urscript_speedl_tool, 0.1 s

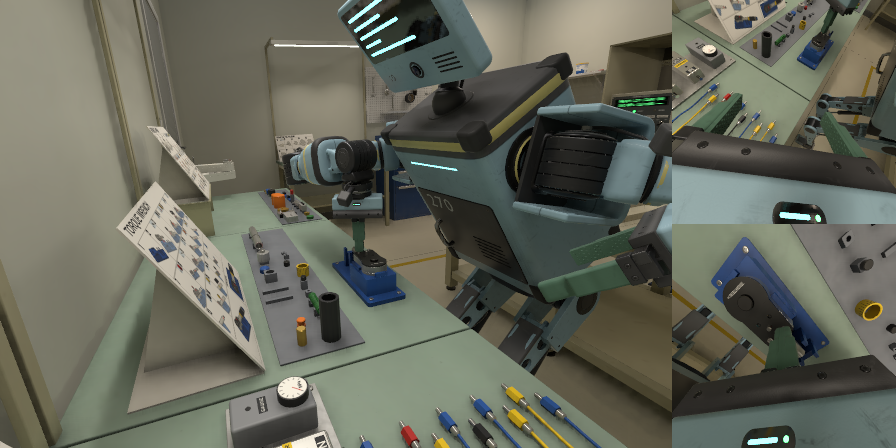R 39 281 757, 0 100 0, -99 0 14, 0. L 254 173 352, -57 58 59, 72 0 69, 110. Base. Camera 368, -2 28 96, 100 6 0

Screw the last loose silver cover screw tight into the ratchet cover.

speedl(in_tool([0.001, 0.001, -0.025, 0.00, 0.00, 0.00]), a=5) # right
rq_move(255) # right
speedl(in_tool([0.000, 0.000, 0.000, 0.00, 0.00, 0.00]), a=5) # left
rq_move(0) # left
set_base([0.000, 0.000, 0.00])
